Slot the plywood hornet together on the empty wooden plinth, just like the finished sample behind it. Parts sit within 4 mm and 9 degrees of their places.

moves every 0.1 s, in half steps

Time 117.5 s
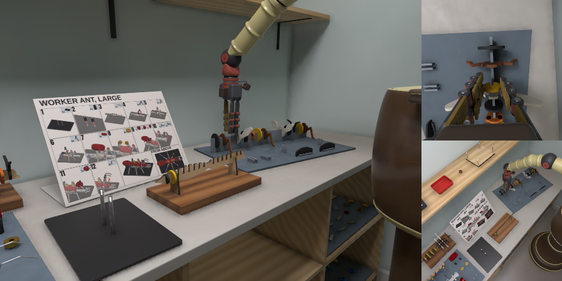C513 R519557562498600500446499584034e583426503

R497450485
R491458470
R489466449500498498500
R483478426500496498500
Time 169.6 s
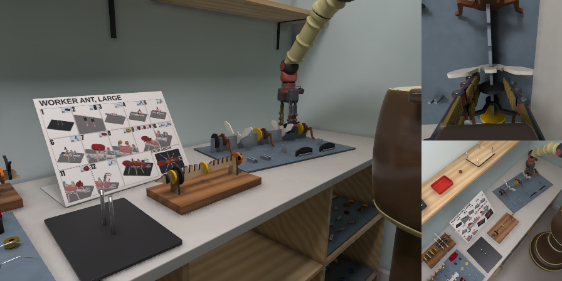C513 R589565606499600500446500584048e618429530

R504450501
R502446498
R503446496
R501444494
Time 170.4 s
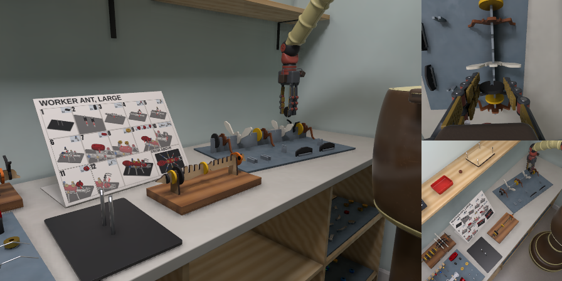C513 R587546602499600500446499584048e619413523

R463484414
R458490409
R455494406
R454494408
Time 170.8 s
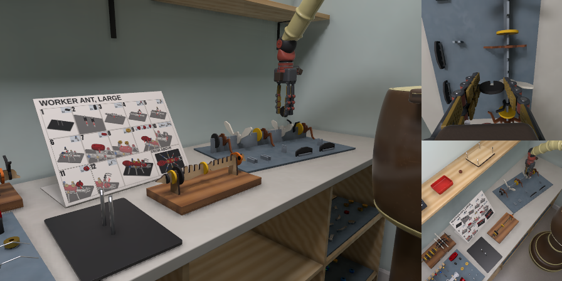C513 R578544584499600501446499584048e614405513

R454496408
R456500408
R456500406
R458500407
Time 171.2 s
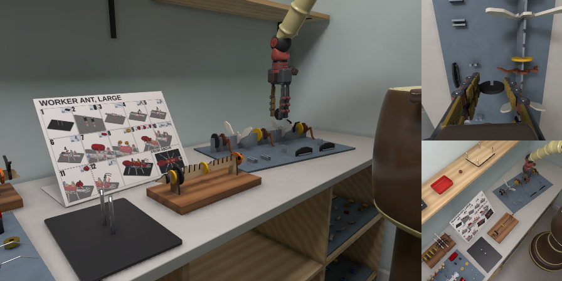C513 R568544565499600500446499584048e609399503

R460498409
R460498409
R456498410500498502500
R451500412
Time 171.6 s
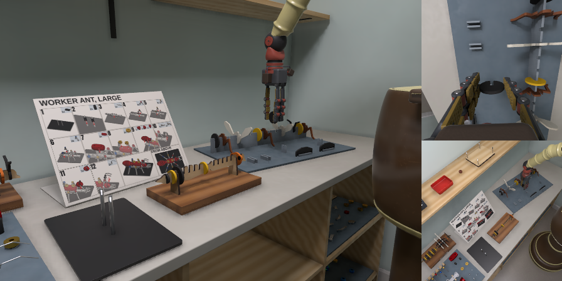C513 R559544546499600501446499584048e604396494

R451494415498496502500
R450492417
R446492417498496502500
R443496414500494500500
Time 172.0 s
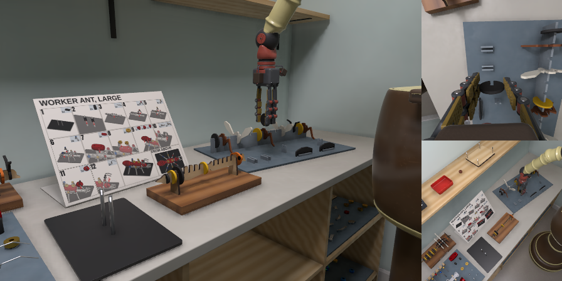C513 R548544529499600500444499583048e599394485

R441498414500494500500
R439498413498496502500
R439498413498496502500
R439500413498494502500
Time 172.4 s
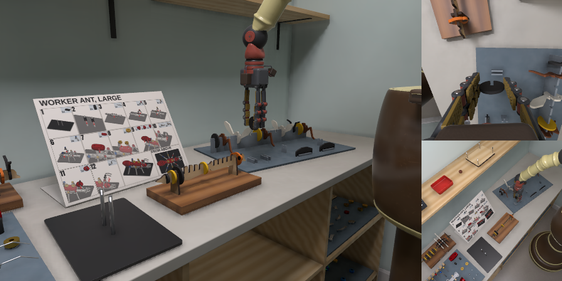C513 R534544511499600500441499581048e592394475

R439500413
R439502413498496502500
R441502414500494502500
R443502414500494502500
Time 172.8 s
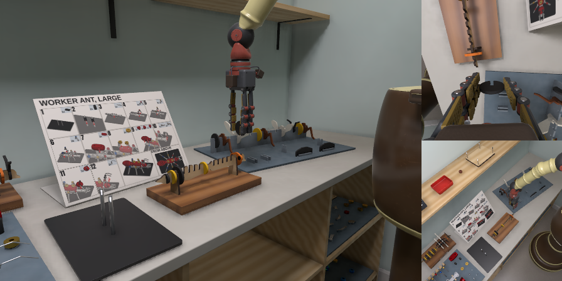C513 R521545493499600500438499579048e584396466

R441498414500496502500
R437496415498496502500
R438496417498494500500
R438496419
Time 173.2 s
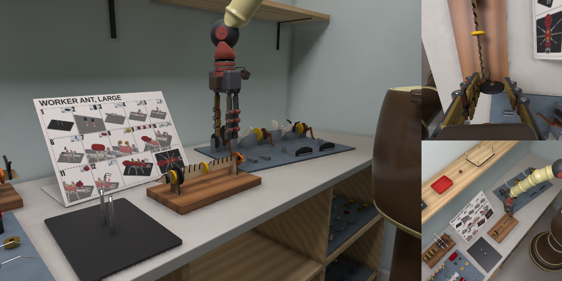C513 R508546475500600500435500576048e577399457

R440496420500496502500
R441498422500494502500
R448500427
R457502437498496502500
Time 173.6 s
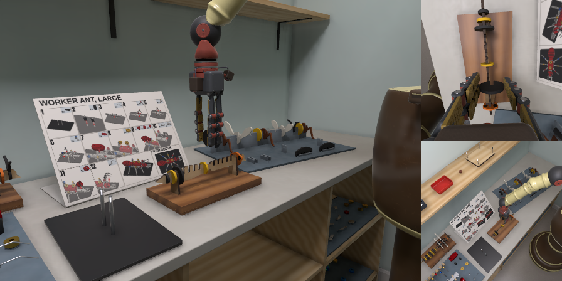C513 R496546459500600501433499574048e571403449

R472506456
R485510473
R493516484
R494518487
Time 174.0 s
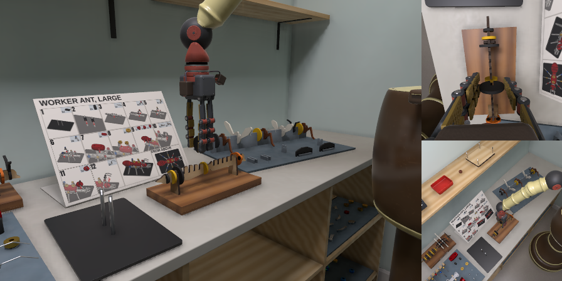C513 R491549453499600500432500573048e567407446

R498518489
R498516491
R497510493
R499508496
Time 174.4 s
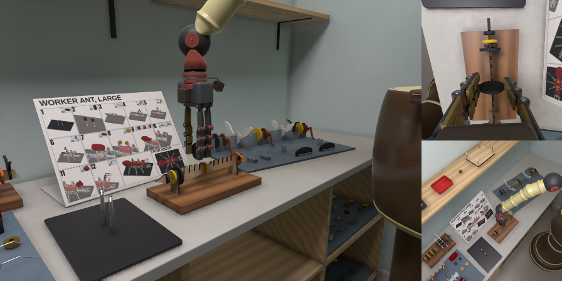C513 R490553451499600499432500573048e565410445

R502506498
R504504499
hold
hold
hold
